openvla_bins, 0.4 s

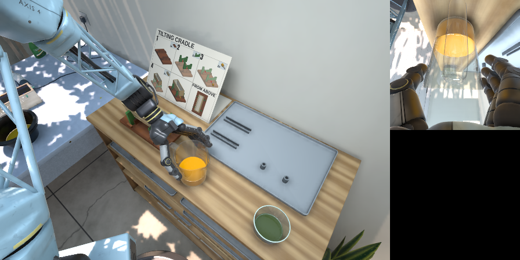R -17 96 751, 61 75 28, 57 -65 50, 125, tips 0 -76 177, 30 74 179, 0 72 178, -30 74 178. Base. Camera 756, -4 -63 -78

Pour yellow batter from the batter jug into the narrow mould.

128 128 128 128 128 128 172 128 132 128 128 117 128 128 116 128 128 117 128 128 128 128
